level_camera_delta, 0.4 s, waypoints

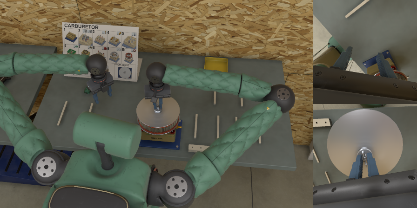R -25 1300 1105, 0 100 0, -100 0 -8, 13. L -277 1296 1158, 0 100 0, 79 0 61, 60. Base. Camera 1512, -2 76 65, 100 2 0

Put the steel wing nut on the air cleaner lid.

R500503500501606499487 L499500501500501500500 B500500500
